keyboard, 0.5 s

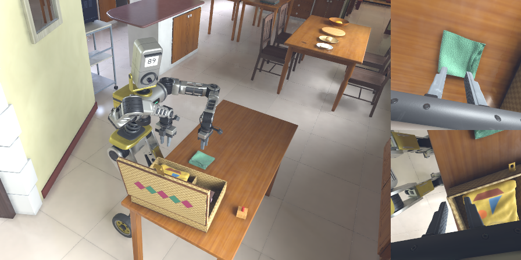R -82 1087 1311, 0 100 0, 87 0 -49, 32. L 147 1171 1408, 0 100 0, -49 0 -87, 34. Base. Camera 1287, 5 60 80, 100 -8 0

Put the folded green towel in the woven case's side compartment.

L> d12 f39 w18 k4 j2 z7
